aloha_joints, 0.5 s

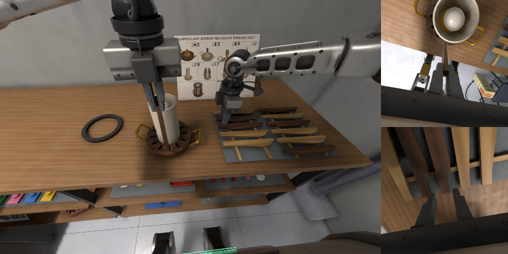R joints 103 36 -113 93 -81 74 -35, 478 -172 71, 0 0 -100, -100 2 0, 31. L joints 107 24 -80 107 -70 101 -91, 354 46 247, 0 0 -100, 5 -100 0, 7. Torso joints 416. Base. Head -5 48. Camera 119 -7 428, 67 -6 -74, -9 -100 0
[1.863, 0.416, -1.397, 1.865, -1.226, 1.768, -1.580, 0.07, 1.791, 0.632, -1.979, 1.629, -1.408, 1.288, -0.612, 0.28, 0.416, 0.000, 0.000, 0.000, -0.088, 0.836]

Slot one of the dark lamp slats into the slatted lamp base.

[1.842, 0.411, -1.412, 1.827, -1.259, 1.763, -1.622, 0.00, 1.791, 0.632, -1.979, 1.630, -1.408, 1.288, -0.612, 0.28, 0.416, 0.000, 0.000, 0.000, -0.088, 0.835]
